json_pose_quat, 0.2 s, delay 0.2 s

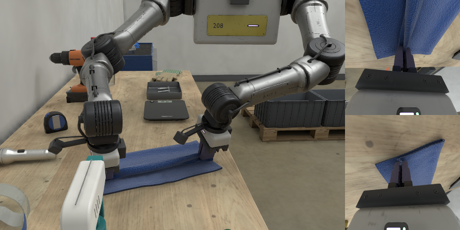R 580 -375 30, -31 -13 -94, -87 -36 34, 4. L 465 -121 29, -31 -13 -94, -87 -36 34, 4. Base. Camera 1200 -192 416, -93 -3 -35, -3 100 0
{"right": {"position": [0.580, -0.375, 0.030], "rotation": [0.144, 0.820, -0.547, -0.093], "gripper": 0.004}, "left": {"position": [0.465, -0.121, 0.029], "rotation": [0.145, 0.819, -0.547, -0.095], "gripper": 0.004}, "base": [0.000, 0.000, 0.000]}

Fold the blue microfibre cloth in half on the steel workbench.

{"right": {"position": [0.581, -0.375, 0.031], "rotation": [0.146, 0.819, -0.546, -0.097], "gripper": 0.032}, "left": {"position": [0.466, -0.121, 0.031], "rotation": [0.146, 0.819, -0.547, -0.096], "gripper": 0.030}}
